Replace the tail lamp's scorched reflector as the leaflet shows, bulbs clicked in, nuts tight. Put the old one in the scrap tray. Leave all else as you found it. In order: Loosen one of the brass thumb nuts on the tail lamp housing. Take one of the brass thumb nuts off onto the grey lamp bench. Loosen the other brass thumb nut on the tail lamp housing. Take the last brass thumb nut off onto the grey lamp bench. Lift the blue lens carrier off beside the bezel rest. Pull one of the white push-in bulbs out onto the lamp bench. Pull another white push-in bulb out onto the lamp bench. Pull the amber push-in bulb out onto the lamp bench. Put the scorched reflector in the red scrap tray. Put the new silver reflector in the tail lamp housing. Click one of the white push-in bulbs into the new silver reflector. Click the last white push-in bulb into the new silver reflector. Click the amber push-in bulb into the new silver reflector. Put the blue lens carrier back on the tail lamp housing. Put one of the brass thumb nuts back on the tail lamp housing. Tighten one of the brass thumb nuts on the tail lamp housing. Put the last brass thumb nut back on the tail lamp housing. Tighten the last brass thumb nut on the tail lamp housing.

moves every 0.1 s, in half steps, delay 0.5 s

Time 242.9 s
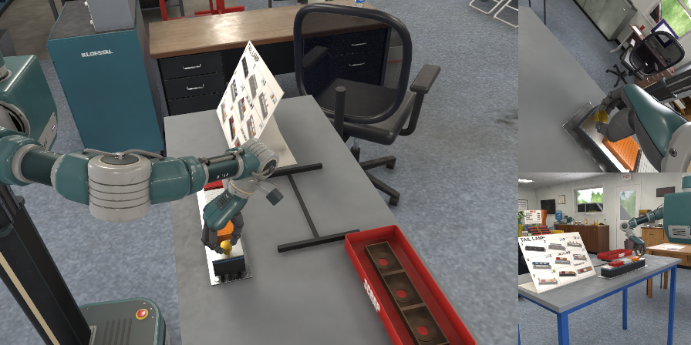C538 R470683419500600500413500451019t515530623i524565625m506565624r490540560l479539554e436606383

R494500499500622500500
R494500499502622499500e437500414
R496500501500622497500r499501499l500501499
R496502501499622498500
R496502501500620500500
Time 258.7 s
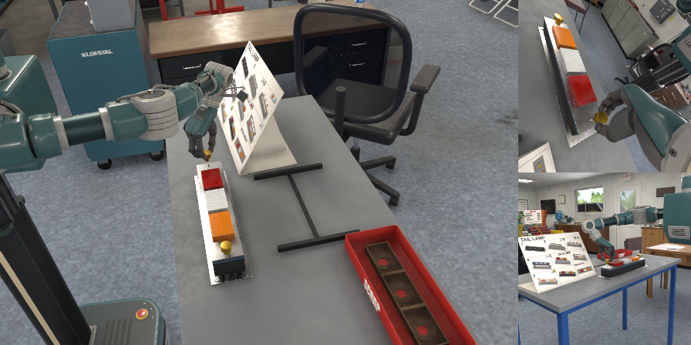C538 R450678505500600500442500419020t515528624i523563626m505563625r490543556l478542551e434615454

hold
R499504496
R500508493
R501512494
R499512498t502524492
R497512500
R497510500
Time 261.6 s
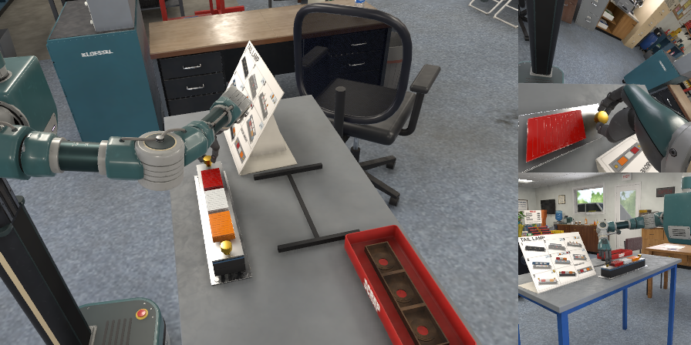C538 R450682504500600499430501571019t513529624i524562625m507564625r490543556l478542551e441624415

R497502500499572498500
R496502498500570500500
R497502500500572500500
R497502500499582498500
R497502500499592498500e496596515
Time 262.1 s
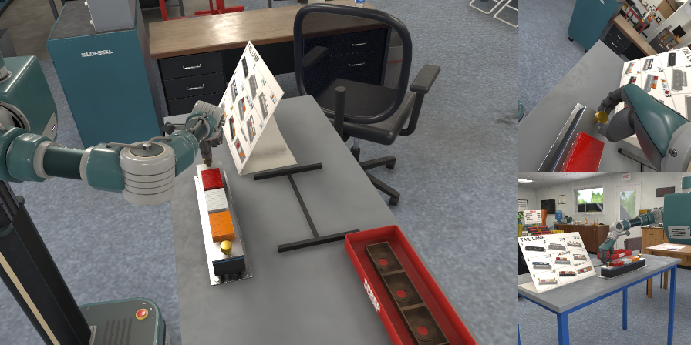C538 R450682504500600500500500600020t515529624i523563626m507564625r490543556l478542551e441611402

R497502500499604498500
R497502500500616500500t504522493i498486495m499489496e499570569
R496500501499622498500
R496500501499622498500
R496502501497622500500e488534611
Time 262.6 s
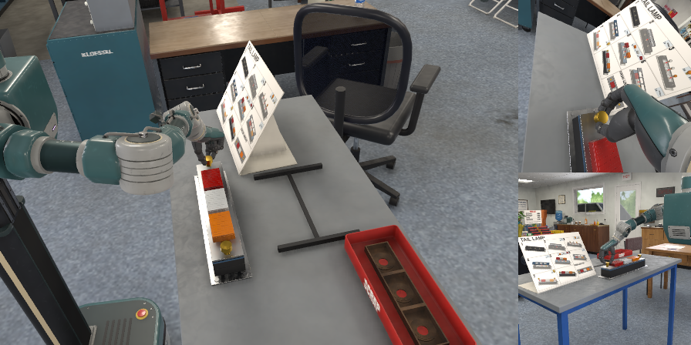C538 R449682504499600500555501584020t515529624i523563626m507564625r490543556l478542551e441615404

R496502501497622500500e487502614
R495502503497622500500e484492609
R495502503497622500500e485466601
R495502503498622501500e484450589
R497500502498620501500e484444578
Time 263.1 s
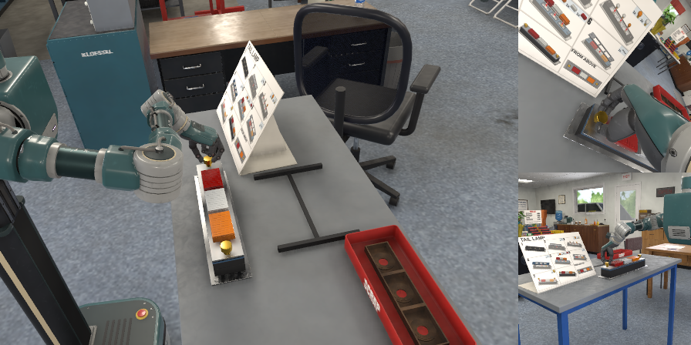C538 R450682504499600502600501500020t515529624i524563626m506564625r490543556l478542551e440629424

R497500502498588501500e486464556
R495500503498544501500
hold
hold
Rt503520494i498487496m500491497
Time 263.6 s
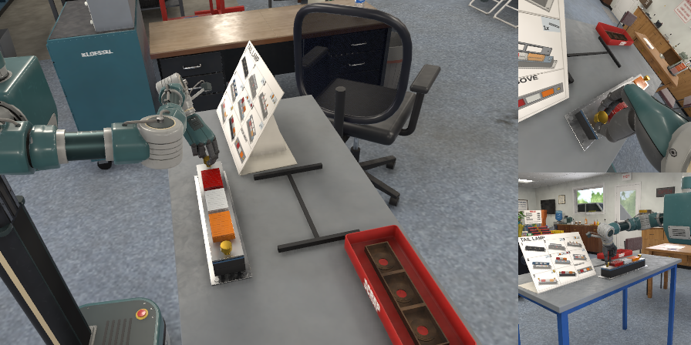C538 R450682504500600501550501413020t515529624i524563626m506564625r490543556l478542551e436620447

R495498503500492500500t501509498i499494499m500496499
R497498502500452500500t500499500i500501500m499500500e508498480
R496500501501410502500m500501500e517504454
R496500501501384502500t500498500i500501500m500501500e521516432
R496500501500378500500t500498500i500501500m501502500e521514422
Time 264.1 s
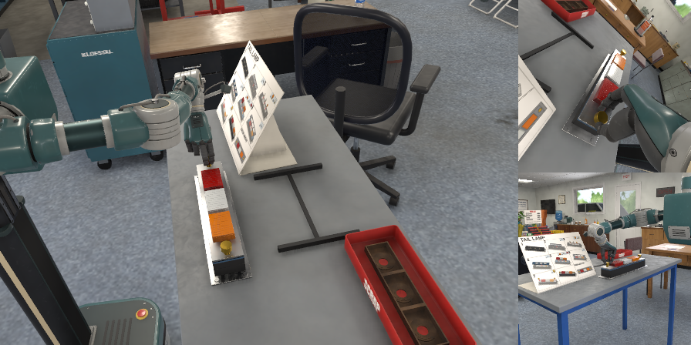C538 R450682504500600500522500403020t515529624i524563626m506564625r490543556l478542551e435618450

R498498501499378498500t500496500i500502499m500504499
R497500500499378498500t500493500i499509499m500508499r500498504l500498504
R497498500500380500500i500508499r500499503l500499503
R498500497500380500500i500505500m500504500r500498507l501498506
R500500497500378500500t500499500r500499504
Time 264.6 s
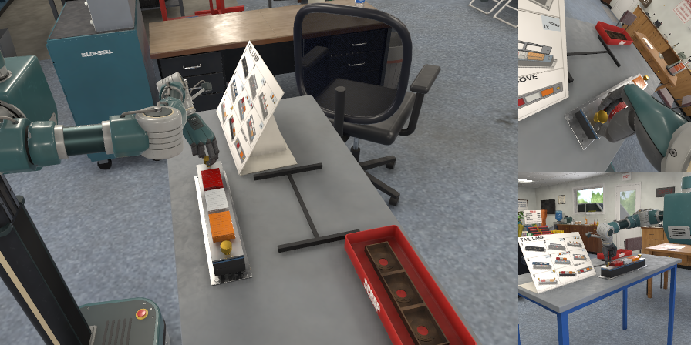C538 R450682504499600500587501450026t515526624i524567626m506567626r490543556l478542551e439620439

R499500498500380500500i500499500r500500504l500500503e497470402
R500500500500390500500r500500502l500500502
R498500501501400502500r500500502l500500502
R500500500500412503500
R503498500501424502500r500500502e497454492
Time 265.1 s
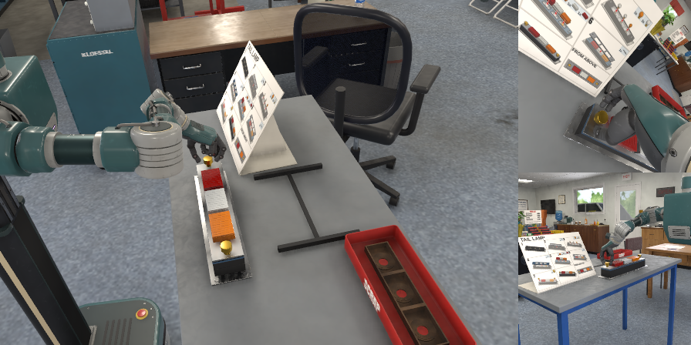C538 R449683504500600499591501541039t515520624i524574625m506574625r490541562l479539557e443613415

R503498500501436502500r500499501
R501498502501440502500r500499501
R500500503500438500500e501556492
R500500503500432500500e499600491
R500502500501426502500e495616503
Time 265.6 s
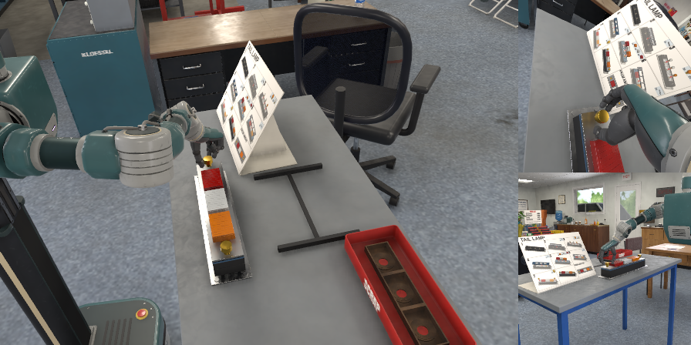C538 R449683503500600499531501595039t515520624i524573625m506574625r490541565l478539559e441604404

R500498500501418502500e493608532
R497502502498402501500
R497502502499388498500
R499500506499378498500
R498498504500378500500
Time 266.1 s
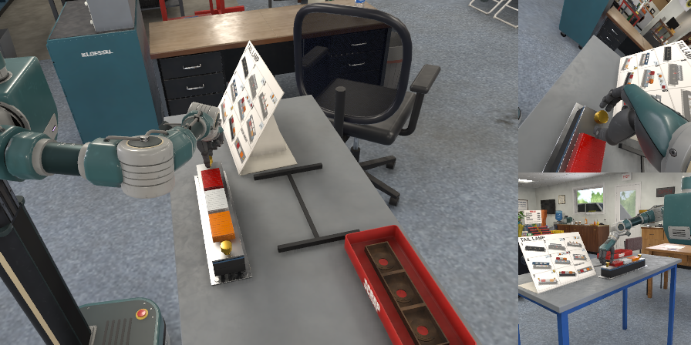C538 R450682504500600500476500597038t515520624i524573625m506574625r490540566l478539559e441617403

R498498504497378500500e488482633
R498498504499378498500
R498498504498378497500
R498498501498378497500e474468602
R498498501497378495500
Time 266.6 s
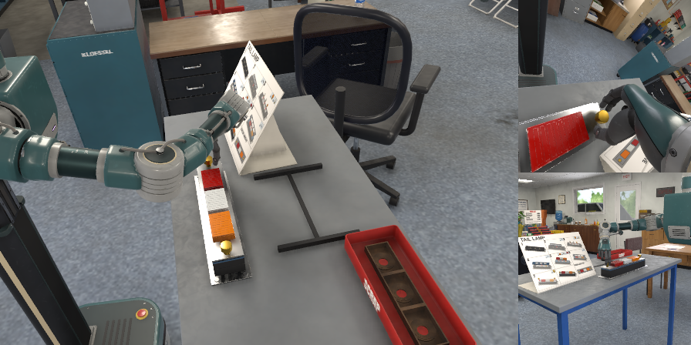C538 R450682504499600501404499528038t515520624i524573625m506574625r490540566l478539559e440627425

R500498500498390497500
R500498500498432497500
hold
R502498499498496497500
Rt500503500i500496500m500497500
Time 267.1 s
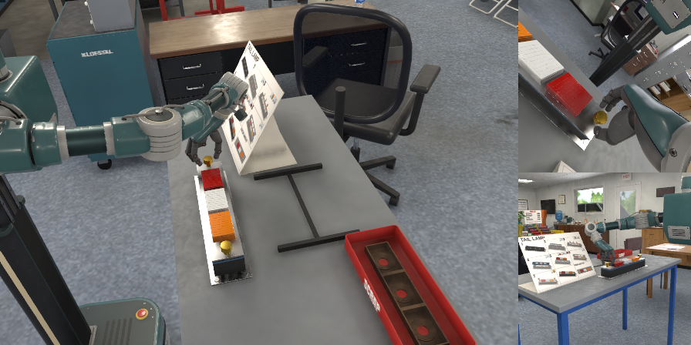C538 R450683505499600502421500439038t515520624i524573625m506574625r490540566l478539559e435621450

Rt500509500i500491500m500491500
Rt500501500i500499500m501500500
Rt500511498i499496499m500495499r500500499l500500499
Rt502523493i499489497m500490496r500500497l501500497
Rt503534487i498482495m499483494
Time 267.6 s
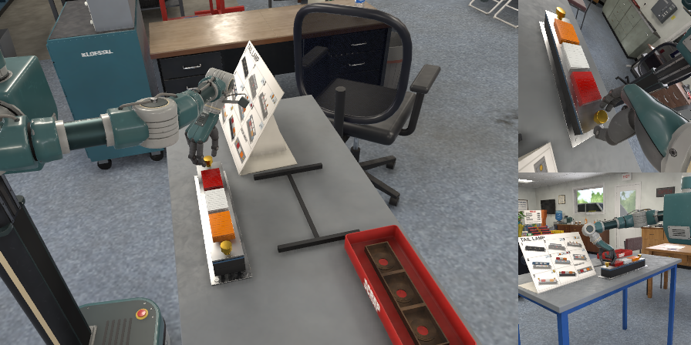C538 R450682505500600500442500418037t515521624i524573625m506573625r490540566l478539559e434620454

Rr500500497
Rt503530488i498483495m499487495r500500497l501500498
Rt504530487l500500498
Rm500487495r500500497l500500498
R496500498500514500500r500500497l500500498
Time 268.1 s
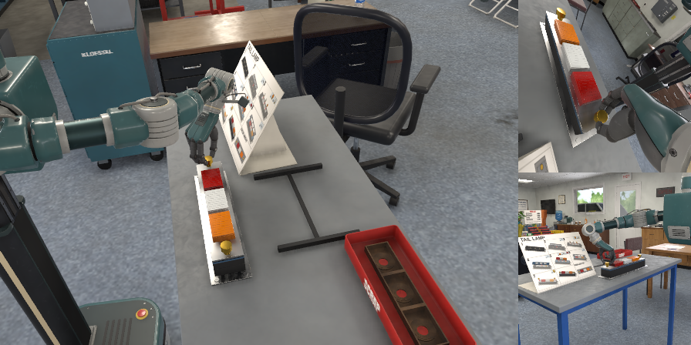C538 R450683505500600500442500418019t515531623i524566625m506565624r490540563l479539556e434619454

R498502497500556500500
R498502497502596499500r500501498l500501498e514518461
R499502496502618499500
R499502496502622499500
R498502497500624500500r500501499l500501499e524528395
R497502495500624500500
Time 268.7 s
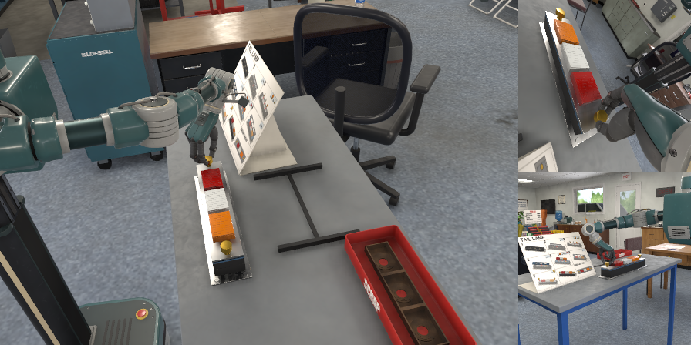C538 R450682505500600500437500422019t515531623i525565625m506564624r490540559l479539554e434621453

R497502495502624499500e515518372
R495502496502622499500r499501499l500501499
R496504498502622499500e499502381
R496502498503618500500e497482395
R496502498502606499500t507530487r500501499
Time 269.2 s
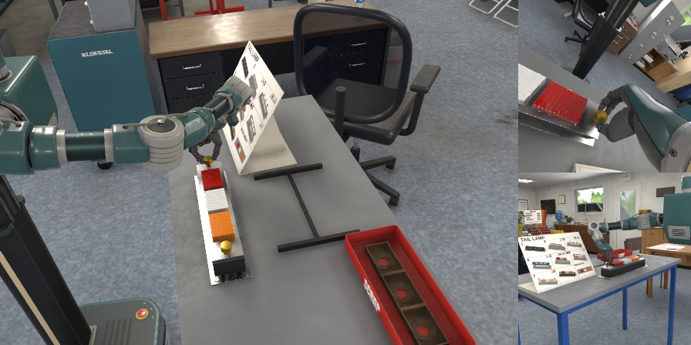C538 R450682504501600499401501511019t514531623i525565625m506565624r490541557l478541552e440626432

R497504500502592499500e499456447
R496504501500582500500
R496504501500578500500e497484475
R496504501500578500500t507530487i496483494
R496502501502580499500e495524493
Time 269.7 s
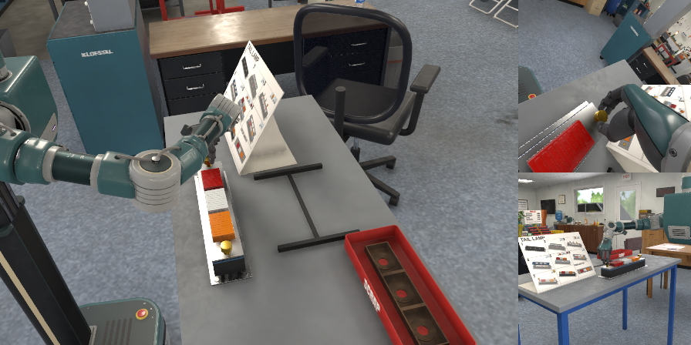C538 R450682504500600499457501590019t513531623i525565625m506565624r490542556l478542551e440624405

R496504501500586500500
R497502502500592500500
R495502503499602498500
R496502505499612498500e503538574
R496502505500620497500
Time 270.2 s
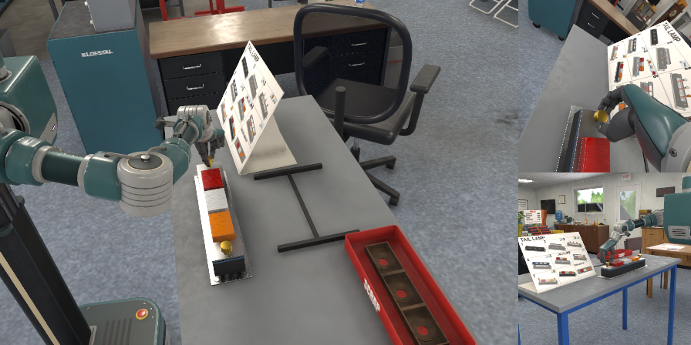C538 R450682504500600499525501597019t515531623i524565625m506565624r490543556l478542551e440620399

R498502504500624497500e494538607
R498502504500624500500e490526615
R499502506498624501500e493490615
R499502506498622501500e491474609
R499502506499622498500e491452602
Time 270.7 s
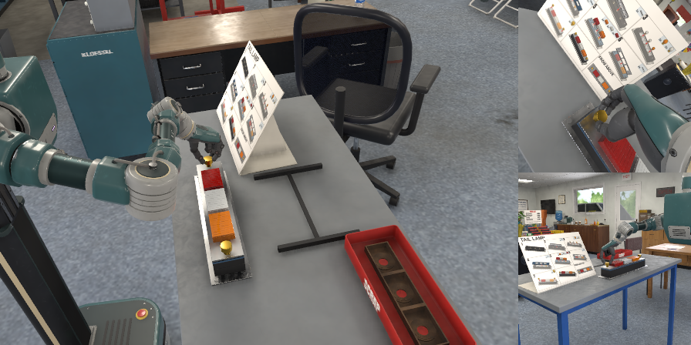C538 R449683504499600500589501545019t516531623i523566625m506564624r490543556l478542551e440630412

R500502503499622498500e488440591
R500502503499622498500e485436584
R501502502500598500500e486454561
R501502502500554500500
hold
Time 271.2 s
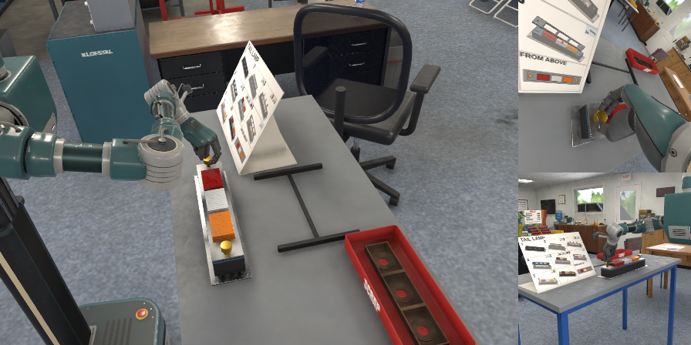C538 R449683504499600501584501445019t516531623i523566625m506564624r490543556l478542551e438628438

hold
R500500500t503523491i498486496m500491497
R500500500500494500500t501508498i499495499m500497499
R500500500500454500500t500499500i500501500m500501500e508500480
R499500498500410500500t500499500i500501500m500501500e517506454
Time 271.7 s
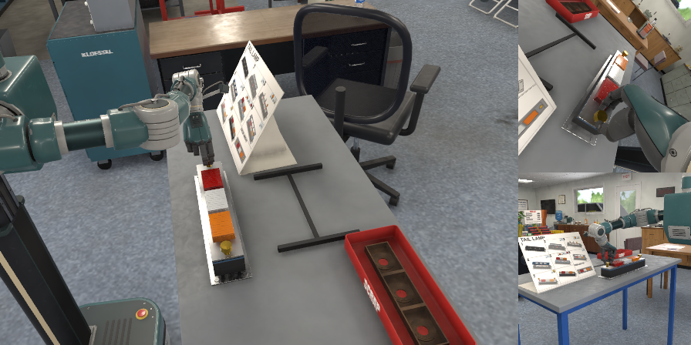C538 R449683505500600500523500403019t516531623i523566625m506564624r490543556l478542551e435619450

R497500500502384499500t500498500i500502500m500502500e521518432
R497500500502380499500t500498500i500502500m500502500e521514419
R497498500500380500500t500494500i500505500m500506500r500499501l500499501
R496498498499378498500t500492500i500505500m501508500r500499502
R497498500499378498500m501505501r500500505l501498505
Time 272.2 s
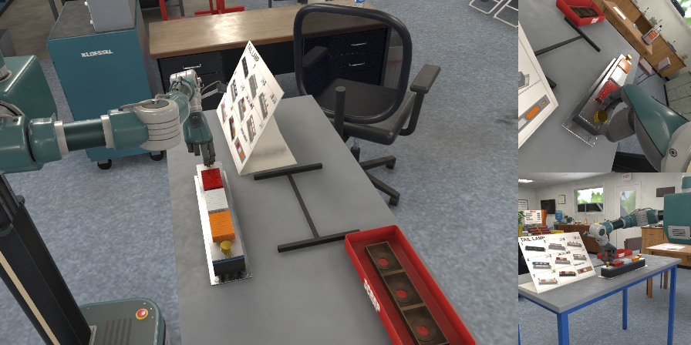C538 R450683504499600500550500413023t515529624i523567625m505566624r490543556l478542551e437619446

R498500497500378500500r500499504l501499504
R500500497500380500500t499499501r500499507l501499506
R499500498500382500500l500499504e497472402
R500500500500390500500r500499504l500499504
R498500501500398503500r500500502
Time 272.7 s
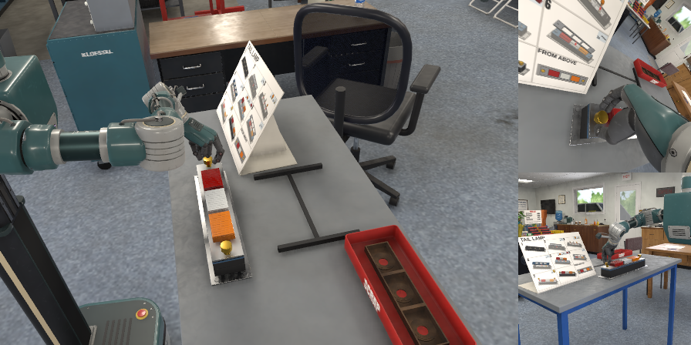C538 R449683504500600499599500510038t516521624i523573626m506574625r490542559l478540554e442616425

R498500501500410503500
R501498502501424502500r500500501e497456492
R501498502501436502500
R502498503501442502500
R502498503501438502500e501550494
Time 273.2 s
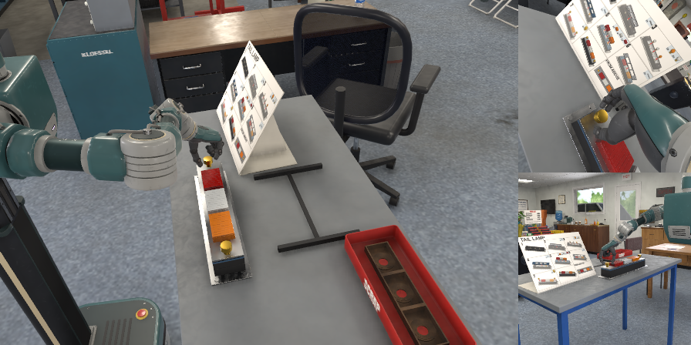C538 R449683503500600498549502587038t515520625i523573626m506574625r490540565l478539559e442609405

R501500502501432502500e499596491
R498500501501426502500e494620502
R498500501500418500500e493610532
R497500502500402500500
R498502504500388500500
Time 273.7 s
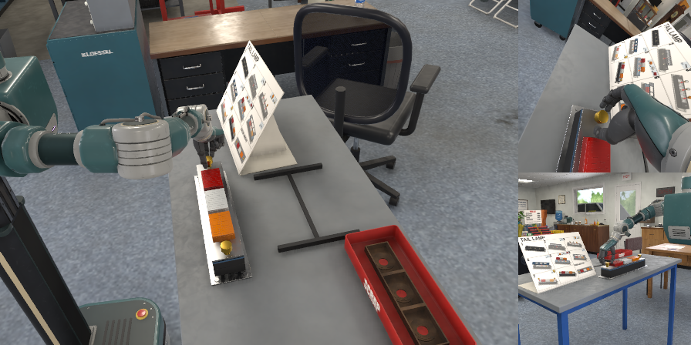C538 R450682504500600499495501600038t515520625i523573626m506574625r490540566l478539560e442606404

R498500504500378500500
R498500504499376498500
R498498504499378498500e489480630
R498498504498378497500
R500498503498378497500
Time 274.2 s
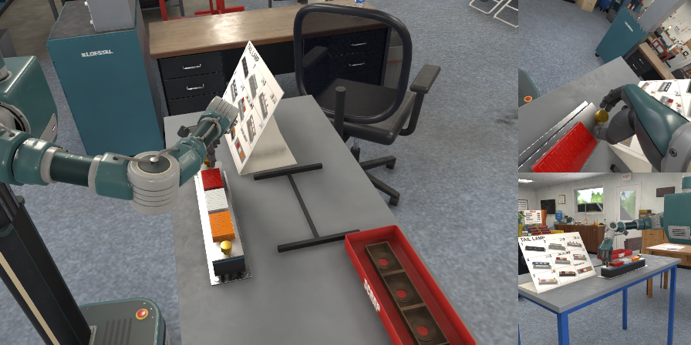C538 R450683504500600500431500572038t515520625i523573626m506573625r490540566l478539560e441627413

R500498503496378498500e469474605
R498498501496378498500
R498498501498392497500
R500498500498434497500e490480531
R502498499498474497500
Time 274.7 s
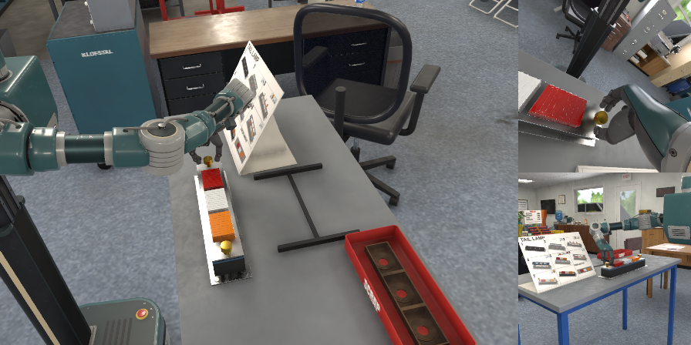C538 R450683504499600502403500476038t515520625i523573626m506574625r490540566l478539560e437624443

hold
R500500497t500505500i501496500m500496500
Rt500510500i501490500m500490500
Rt501506499i500497499m500497499
Rt500501500i500498500m500499500
